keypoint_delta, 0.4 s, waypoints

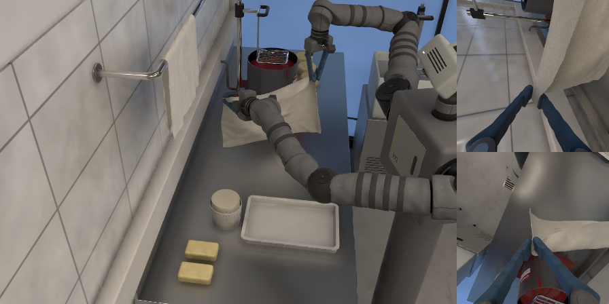R 316 868 1627, 0 100 1, -88 0 -48, 2. L -17 876 1491, -49 28 82, -1 95 -33, 2. Camera 1168, -1 60 80, 100 2 0

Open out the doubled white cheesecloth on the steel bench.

R500500500496500498504500502 L500500500500496501500504498
